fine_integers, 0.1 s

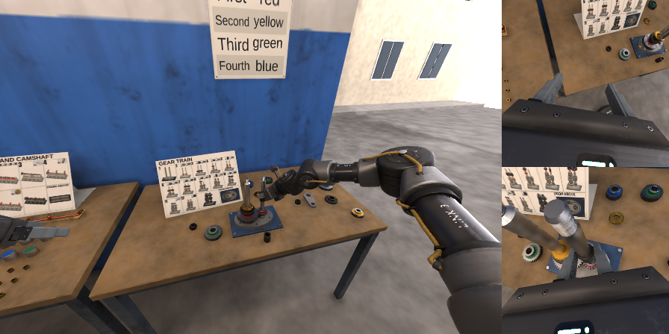R 730 -196 946, 61 35 -71, 50 -87 0, 30. L 508 412 1116, 59 -26 -77, -40 -92 0, 80. Base. Head -11 30. Camera 138 -18 1450, 85 -17 -50, -20 -98 0
73030,-19650,94586,-26409,-7024,-10933,2998,50848,41208,111626,27679,-5790,10044,8000,0,0,0,-1990,5223

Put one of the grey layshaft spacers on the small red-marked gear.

73035,-19548,90958,-26401,-7018,-10957,1114,50915,41237,111575,27678,-5786,10034,8000,7,0,3,-1990,5224
